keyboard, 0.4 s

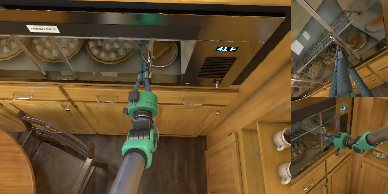R 1 839 439, 2 17 98, 100 0 -2, 2. Camera 1349, 1 94 35, 100 -1 0

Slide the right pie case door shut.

> d42 r1 s2 x2
